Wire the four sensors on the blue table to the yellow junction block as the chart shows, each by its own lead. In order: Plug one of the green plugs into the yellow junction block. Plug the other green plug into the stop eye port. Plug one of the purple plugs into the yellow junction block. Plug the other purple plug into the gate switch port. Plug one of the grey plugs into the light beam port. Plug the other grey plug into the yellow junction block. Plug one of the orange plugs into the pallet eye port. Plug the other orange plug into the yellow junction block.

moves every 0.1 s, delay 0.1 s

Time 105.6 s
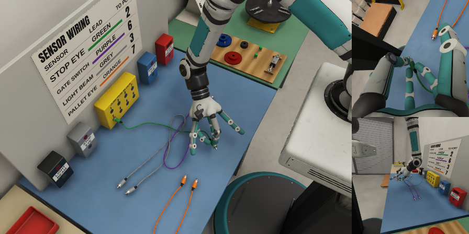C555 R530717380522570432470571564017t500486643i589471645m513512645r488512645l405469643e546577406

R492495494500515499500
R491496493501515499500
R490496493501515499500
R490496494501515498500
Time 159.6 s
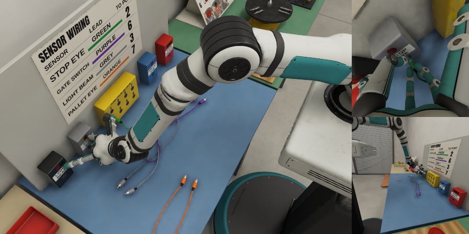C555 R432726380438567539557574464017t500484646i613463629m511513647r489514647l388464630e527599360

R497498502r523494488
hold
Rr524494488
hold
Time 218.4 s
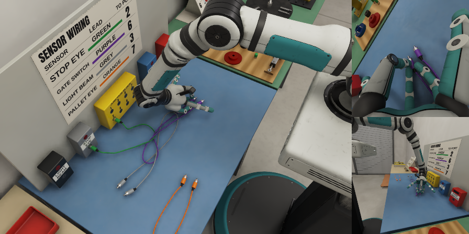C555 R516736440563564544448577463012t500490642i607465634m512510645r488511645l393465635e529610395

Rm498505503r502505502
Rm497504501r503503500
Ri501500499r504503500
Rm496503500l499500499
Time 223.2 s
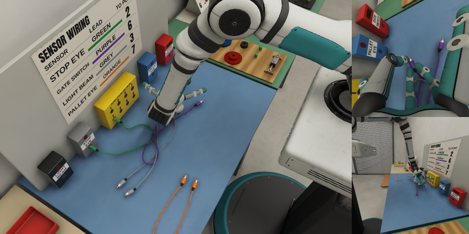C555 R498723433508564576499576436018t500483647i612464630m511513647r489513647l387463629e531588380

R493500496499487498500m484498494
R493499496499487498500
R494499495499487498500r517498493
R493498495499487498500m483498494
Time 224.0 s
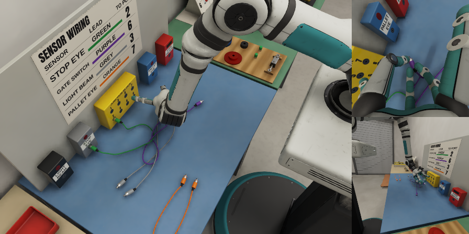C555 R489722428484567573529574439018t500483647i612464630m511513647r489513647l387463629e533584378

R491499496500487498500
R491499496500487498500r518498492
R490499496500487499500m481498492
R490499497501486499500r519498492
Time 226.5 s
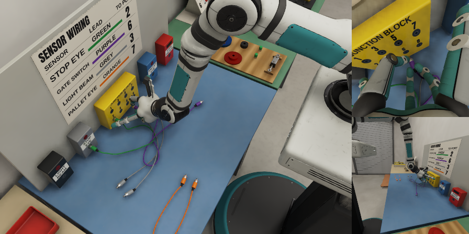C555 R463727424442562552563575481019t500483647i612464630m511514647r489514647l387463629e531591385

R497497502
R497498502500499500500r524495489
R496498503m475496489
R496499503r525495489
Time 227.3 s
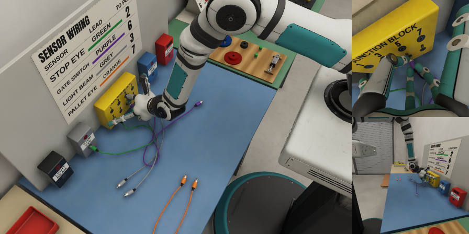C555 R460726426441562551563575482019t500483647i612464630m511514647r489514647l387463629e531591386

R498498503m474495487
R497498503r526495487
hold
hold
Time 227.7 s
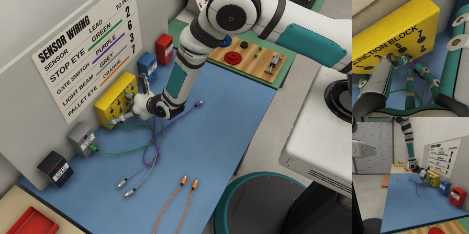C555 R460726426441563551564575481019t500483647i612464630m511514647r489514647l387463629e531591386

Rm473495486r526494486
Rm473494486
hold
R498497502r527494486
R497497502
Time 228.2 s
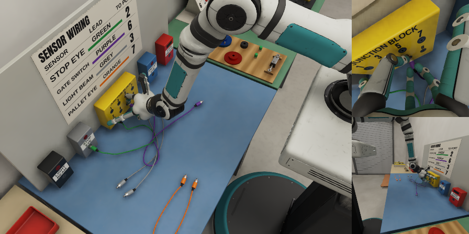C555 R459726426441563551564575481019t500483647i612464630m511514647r489514647l387463629e531591386

R496497503m473494485r527494485
hold
R496497503r528493485
R495497504m472493485
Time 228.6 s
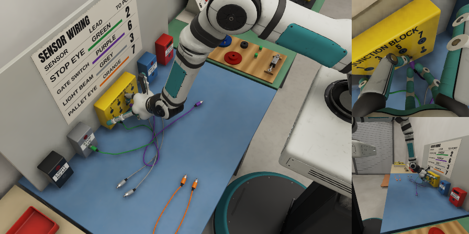C555 R459726426441563551564575481020t500483647i612464630m511515647r489515647l387463629e531591387

hold
Rr528492485
R496497503m471492484r528492484
Rr529491484
hold
Rm471491484
hold
R495497504m470491483r529490483
R494496504m470490483
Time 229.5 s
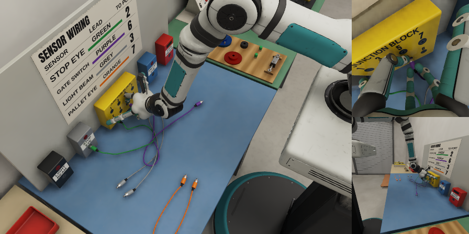C555 R459726427442563551564574481020t500483647i612464630m511515647r489515647l387463629e532591387

Rr530490483
R495496503
R495497503r530489482
R496497503m470489482
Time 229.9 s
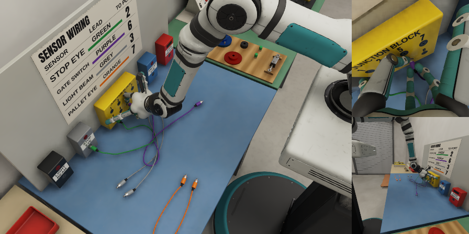C555 R458726427442563551564574481019t500485646i612464630m511514647r489515647l387463629e532591387

R498498502m469489482
R499498501t500498501r531488482
R500499500
R501499499m469489481
Rr531489481
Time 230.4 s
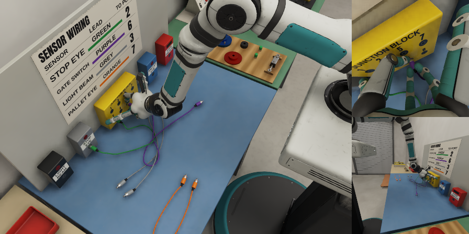C555 R458726427441563551564575481018t500484647i612464630m511513647r489513647l387463629e531592387

R501498500
R501498500t500499500m468490480
Rr531489480
Rm468491480r530490480
Rt500496500m469493481r529493481
R502498499t500498500m468492480r530492480
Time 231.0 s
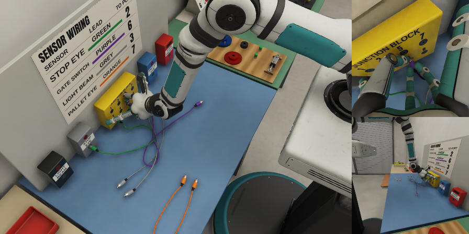C555 R458726427441562551563575481018t500483647i612464630m511513647r489513647l387463629e531592387

R504498498t500494500m471496481r528495481
R506499497t500496501m470495481r529494482
R508500497501500502500t500492501m472498482r527498483
R509501496502499503500t500489501m474502483r524501484
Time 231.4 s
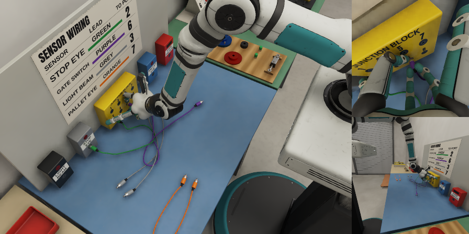C555 R459726426440561552562576482022t500479646i612464630m511514646r489514646l387463629e531592386

Rt500488501m475504484r523504485
R506500498m476505486r523504486
Rt500499500m477503488r522503488
Rt500503500m478501490r522502490
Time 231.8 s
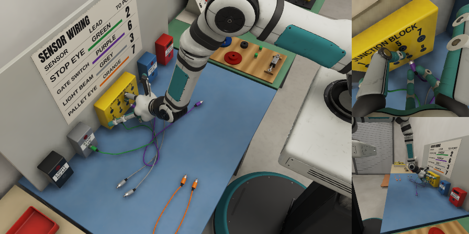C555 R460726425439559552561577484038t500468647i612464630m511523643r488520642l387463629e531592386

Rt500504500m478500490r522501491
Rm478499491r522501493
Rm479498492r522502494
Rm480496493r521502494
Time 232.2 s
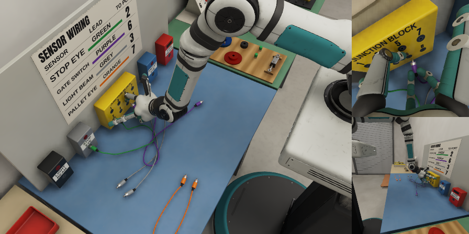C555 R460726426439560552561577484038t500472647i612464630m509527643r487521643l387463629e531592386

Rm481494493r521501494
Rm483491493r520503495
Rm497491498r504505502
Rm510491502r488507508
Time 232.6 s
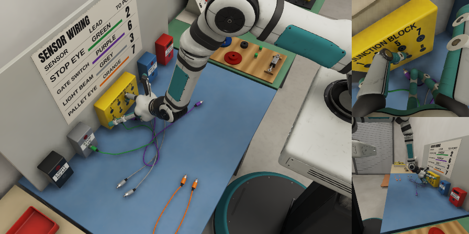C555 R460726426439560552561577484035t500472647i612464630m499531644r504516637l387463629e531592386

Rm513492503r483507509
Rm512493502r484507508
Rm508496501r490503503
Rm505498500
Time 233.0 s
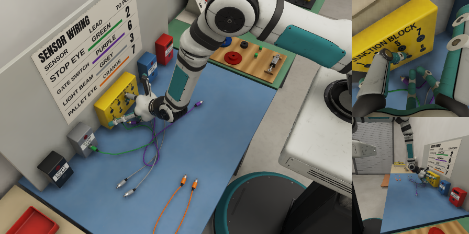C555 R460726426439560552561577484038t500472647i612464630m513523647r487523646l387463629e531592386

hold
hold
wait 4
R501499497498500500500t500497500m502503500r498502500
R500499494496499500500r497503500
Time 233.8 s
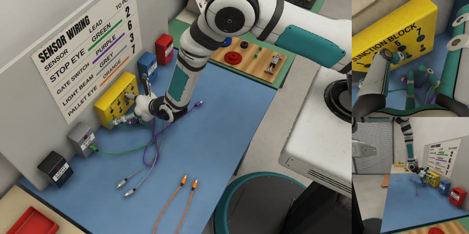C555 R460726425439560551561577483040t500472647i612464630m516522647r484523647l387463629e531592386

R498499491494498499500t500497500m502503500
R496499489493497498500
R495499489493497498500
R496500490493498499500
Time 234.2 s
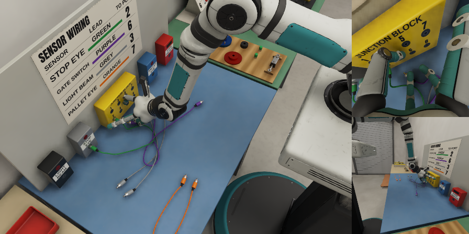C555 R459727421438565544563574479047t500469647i612464630m518525647r481525647l387463629e532590386

R496502490494498499500
R496502490496499499500
R496503492498499499500
R497504495
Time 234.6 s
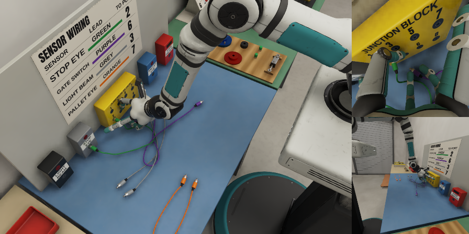C555 R457728416439569538565572475047t500469647i612464630m518525647r481525647l387463629e532590385

R498502498
hold
hold
hold
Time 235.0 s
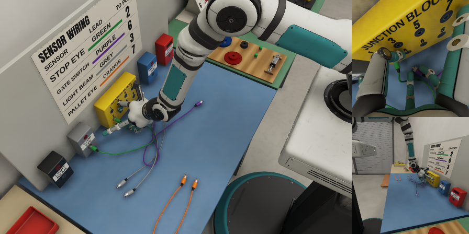C555 R455729415439570538565571475047t500469647i612464630m518525647r481525647l387463629e531591384

R502502500
R503505499
R503506499
R502506500
R502506501
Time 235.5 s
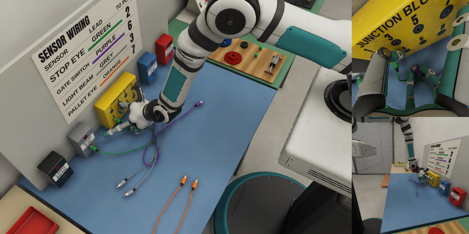C555 R456731415439569538565571475047t500469647i612464630m518525647r481525647l387463629e530593384

R502504501r501501500
R502501501499501501500
R502500502
R503499503500502501500
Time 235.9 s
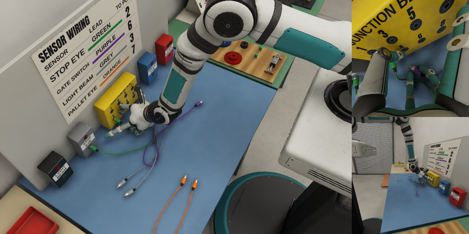C555 R456733415439569538565572474046t500469647i612464630m518525647r481524646l387463629e530594385

R504499504500503501500r501502501
R505499504500503501500r501503501
R505499504500503501500
R505499503500503501500
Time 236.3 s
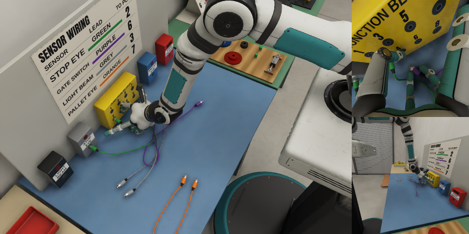C555 R457733417439569540563572471046t500469647i612464630m518525647r482524647l387463629e530594385

R504499503500502501500
R504499503499502501500
R504500503r500503500
hold
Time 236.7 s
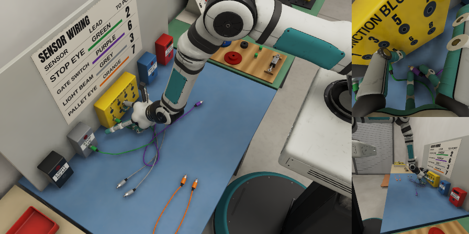C555 R459733418440568541561573468047t500469647i612464630m518525647r482525647l387463629e530594385

hold
hold
R501499501501500501500
R501499502502500501500
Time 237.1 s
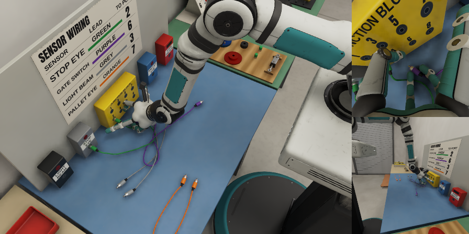C555 R459733418440568542560573468047t500469647i612464630m518525647r481525646l387463629e530594385

R501499503503500502500
R501499504503500502500
R502500504503499502500
R502499505503499502500
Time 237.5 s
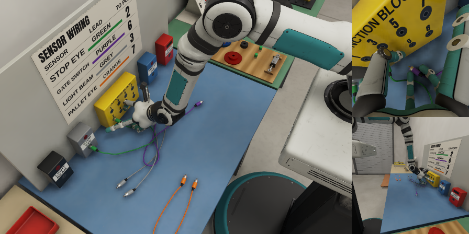C555 R459733420438565544558576471047t500469647i612464630m518525647r481525646l387463629e530596386

R502499505502500502500r501503501
R503499505502500502500r502503501
R503499505502500502500
R503499505502500502500
